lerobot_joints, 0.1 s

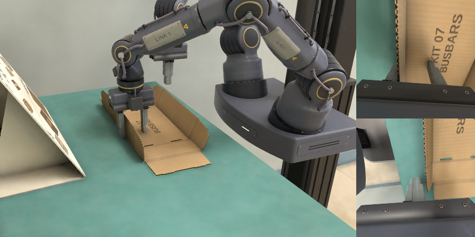R joints -8 16 11 121 -27 53 -53, 355 -146 956, 0 1 -100, 100 2 0, 0. L joints -11 54 15 78 -33 64 -50, 530 42 894, -4 0 -100, -100 0 4, 51. Torso joints 505. Base. Camera 823 981 1380, -37 -83 -42, -92 40 4
{"right_j1.pos": -8.1, "right_j2.pos": 16.2, "right_j3.pos": 11.0, "right_j4.pos": 120.7, "right_j5.pos": -27.4, "right_j6.pos": 53.2, "right_j7.pos": -53.5, "right_grip.pos": 0, "left_j1.pos": -10.8, "left_j2.pos": 53.5, "left_j3.pos": 14.8, "left_j4.pos": 77.6, "left_j5.pos": -33.3, "left_j6.pos": 64.0, "left_j7.pos": -49.9, "left_grip.pos": 46, "t1.pos": 504.7, "forward.pos": 0.0, "left.pos": 0.0, "turn_left.pos": 0.0}

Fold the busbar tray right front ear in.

{"right_j1.pos": -5.7, "right_j2.pos": 15.0, "right_j3.pos": 9.9, "right_j4.pos": 121.7, "right_j5.pos": -27.9, "right_j6.pos": 52.4, "right_j7.pos": -56.5, "right_grip.pos": 0, "left_j1.pos": -10.8, "left_j2.pos": 53.9, "left_j3.pos": 14.6, "left_j4.pos": 78.3, "left_j5.pos": -33.6, "left_j6.pos": 63.3, "left_j7.pos": -49.7, "left_grip.pos": 46, "t1.pos": 504.2, "forward.pos": 0.0, "left.pos": 0.0, "turn_left.pos": 0.0}
